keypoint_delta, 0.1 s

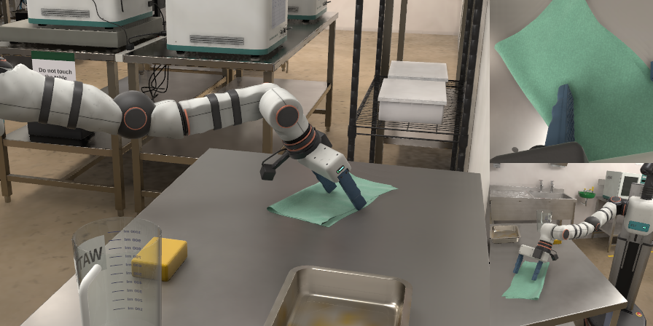R 173 505 1307, 50 82 27, 47 1 -88, 86. Camera 523, 0 33 94, 100 0 0

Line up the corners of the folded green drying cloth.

R498504503494499510502501494
